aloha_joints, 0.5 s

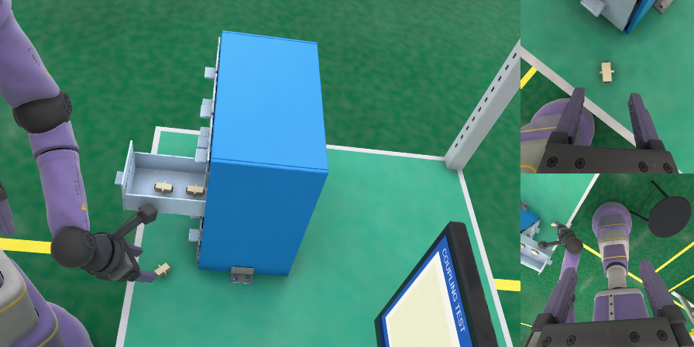R joints 109 6 -74 63 -82 113 -119, 377 4 521, 0 0 -100, 0 -100 0, 68. L joints 5 18 -31 76 -18 -82 111, 278 250 65, 13 59 -80, 98 -21 0, 48. Torso joints 539. Camera 677 -18 939, -37 52 -77, 69 71 14
[0.094, 0.311, -0.535, 1.333, -0.315, -1.438, 1.941, 0.70, 1.896, 0.101, -1.295, 1.102, -1.426, 1.973, -2.069, 1.00, 0.539]

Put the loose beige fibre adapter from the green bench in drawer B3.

[0.112, 0.315, -0.536, 1.233, -0.313, -1.343, 1.947, 0.66, 1.895, 0.101, -1.296, 1.099, -1.428, 1.973, -2.073, 1.00, 0.540]
